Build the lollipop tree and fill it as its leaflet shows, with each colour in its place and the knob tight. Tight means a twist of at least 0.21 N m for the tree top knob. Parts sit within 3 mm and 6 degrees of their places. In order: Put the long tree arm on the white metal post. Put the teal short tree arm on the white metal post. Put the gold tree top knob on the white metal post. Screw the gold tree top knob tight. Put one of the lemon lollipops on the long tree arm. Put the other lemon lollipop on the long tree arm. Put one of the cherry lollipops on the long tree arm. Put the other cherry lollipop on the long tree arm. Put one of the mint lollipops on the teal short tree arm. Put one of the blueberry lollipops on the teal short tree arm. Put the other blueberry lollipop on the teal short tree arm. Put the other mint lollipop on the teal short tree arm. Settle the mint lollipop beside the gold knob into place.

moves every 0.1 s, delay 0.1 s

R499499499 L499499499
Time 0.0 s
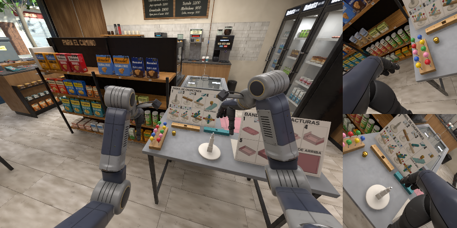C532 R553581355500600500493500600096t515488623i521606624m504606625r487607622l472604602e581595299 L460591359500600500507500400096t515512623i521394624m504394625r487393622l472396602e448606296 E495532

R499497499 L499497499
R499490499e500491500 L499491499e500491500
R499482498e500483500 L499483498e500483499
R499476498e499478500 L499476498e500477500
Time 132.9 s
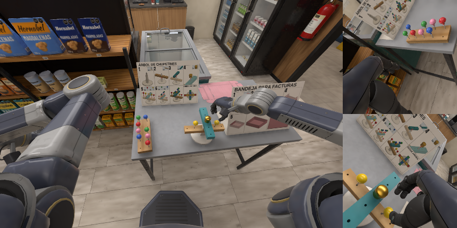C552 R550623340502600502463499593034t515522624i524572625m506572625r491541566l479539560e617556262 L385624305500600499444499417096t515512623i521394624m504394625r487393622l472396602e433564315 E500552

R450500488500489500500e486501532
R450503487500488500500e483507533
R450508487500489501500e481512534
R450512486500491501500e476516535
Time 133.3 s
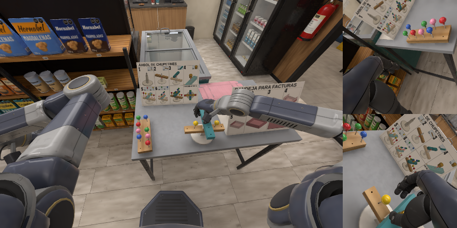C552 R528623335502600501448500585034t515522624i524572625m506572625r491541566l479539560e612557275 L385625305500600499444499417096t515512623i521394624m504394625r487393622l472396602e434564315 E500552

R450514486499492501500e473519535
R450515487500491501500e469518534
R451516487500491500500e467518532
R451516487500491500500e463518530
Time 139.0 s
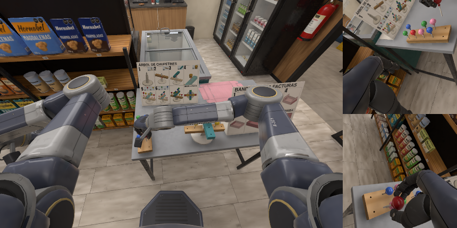C552 R463633319500600500419500558023t515527624i524566625m506566625r490541563l479539557e563571311 L385624305500600499444499417096t515512623i521394624m504394625r487393622l472396602e434564315 E500552

R509499502500502500500
R519499505500504500500
R529499509500506500500
R536499513501508500500e529498490
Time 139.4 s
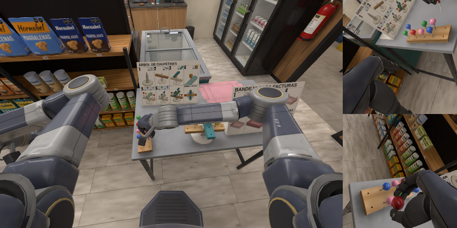C552 R468632321500600500421500561023t515527624i524566625m506566625r490541563l479539557e567571310 L385625305500600499444499417096t515512623i521394624m504394625r487393622l472396602e434564315 E500552

R541498515501510499500e534495488
R545497517501511499500e535495485
R546497516500511499500e537496482
R547497515500511499500e536494480
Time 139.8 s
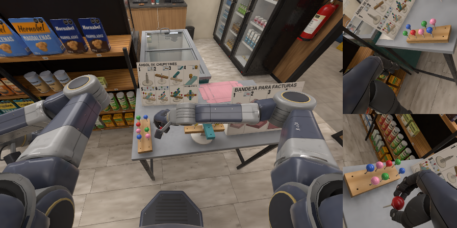C552 R487632328501600501431500573023t515527624i524566625m506566625r490541563l479539557e581571304 L385625305500600499444499417096t515512623i521394624m504394625r487393622l472396602e434564315 E500552

R547497516501511499500e533493479
R546497517501511499500e531493478
R543498515501511499500e526494479
R538500513501510499500e521497481
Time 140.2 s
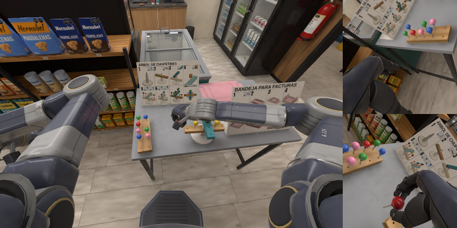C552 R507631335502600502445499583023t515527624i524566625m506566625r490541563l479539557e596568294 L385624305500600499444499417096t515512623i521394624m504394625r487393622l472396602e433564315 E500552

R527504509500506500500e513500486
R516507505500503500500e508503491
R508505501e503502496
hold
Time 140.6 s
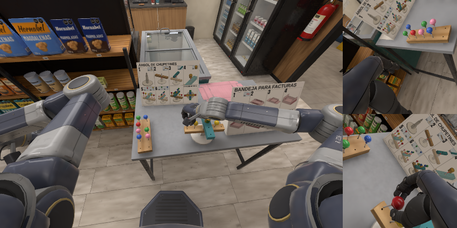C552 R517633339502600502452499588023t515527624i524566625m506566625r490541563l479539557e602568288 L385625305500600499444499417096t515512623i521394624m504394625r487393622l472396602e433564315 E500552

R500500499
hold
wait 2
R499500499500500499500
R499501499500500498500
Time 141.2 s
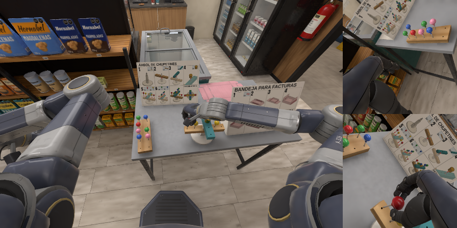C552 R517633339502600502452499588023t515527624i524566625m506566625r490541563l479539557e603568287 L385625305500600499444499417096t515512623i521394624m504394625r487393622l472396602e433564315 E500552

R499503499500500498500
R500504499
hold
R500500498
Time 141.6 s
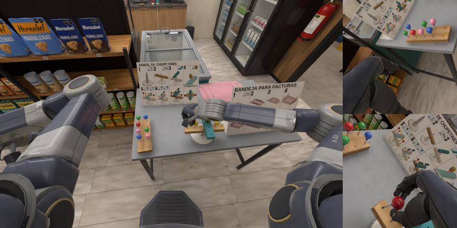C552 R517635339505600502452501588023t515527624i524566625m506566625r490541563l479539557e601568289 L385625305500600499444499417096t515512623i521394624m504394625r487393622l472396602e434564315 E500552

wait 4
R500500499
hold
hold
hold
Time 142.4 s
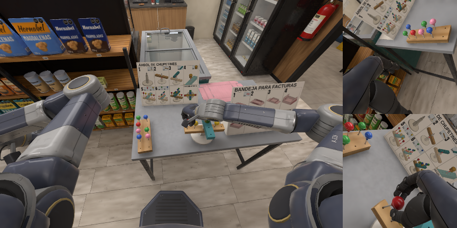C552 R517635339505600502452500588023t515527624i524566625m506566625r490541563l479539557e601569289 L385625305500600499444499417096t515512623i521394624m504394625r487393622l472396602e433564315 E500552

R500500499
R501502499
R501503500
R502503501
R501502501
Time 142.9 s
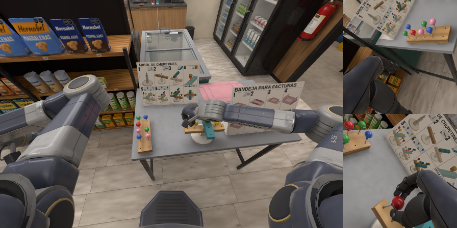C552 R517636339505600502452501588023t515527624i524566625m506566625r490541563l479539557e601570288 L385625305500600499444499417096t515512623i521394624m504394625r487393622l472396602e433564315 E500552

hold
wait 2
R501500498
R501502497
R501505498
